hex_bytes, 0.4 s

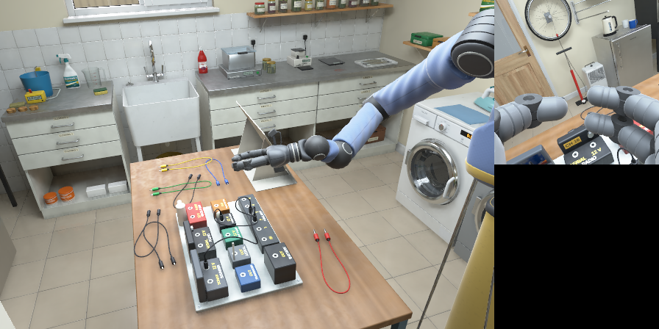R -62 559 977, -98 19 -2, 5 37 93, 18, tips 0 -21 159, 15 19 160, -15 19 160. Base. Camera 871, -2 50 87, 100 3 0

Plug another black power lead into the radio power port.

8045ECBAC6C66D49E5E26800800800800800800800800800800800800
